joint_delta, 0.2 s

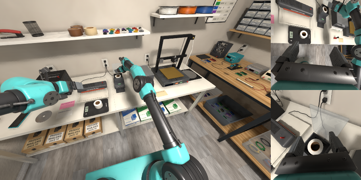R joints -8 74 28 31 37 119, 964 -53 180, 63 60 -48, 69 -73 0, 74. L joints -14 -5 135 -28 9 -147, 483 226 382, 67 -34 -67, -13 -93 34, 94. Camera 49 -20 725, 70 -18 -70, -25 -97 0

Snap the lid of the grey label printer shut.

R509470552612421411500 L500500500499500501500
